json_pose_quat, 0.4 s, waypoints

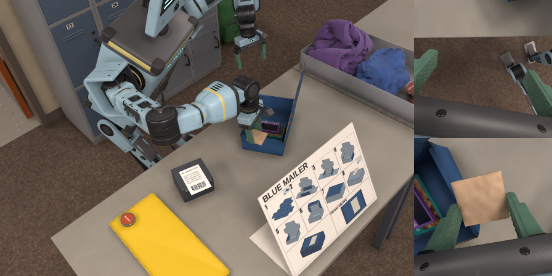R 551 -162 137, 15 -2 -99, -11 -99 0, 57. L 412 212 171, 11 -8 -99, -62 -78 0, 110. Base. Camera 881 -1136 1188, -33 61 -72, 92 39 -9
{"right": {"position": [0.551, -0.162, 0.137], "rotation": [0.004, 0.996, -0.054, 0.075], "gripper": 0.057}, "left": {"position": [0.412, 0.212, 0.171], "rotation": [0.021, 0.942, -0.329, 0.066], "gripper": 0.110}, "base": [0.000, 0.000, 0.000]}

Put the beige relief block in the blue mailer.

{"right": {"position": [0.555, 0.001, 0.118], "rotation": [-0.007, 0.996, 0.032, 0.079], "gripper": 0.047}, "left": {"rotation": [0.021, 0.942, -0.329, 0.067]}}
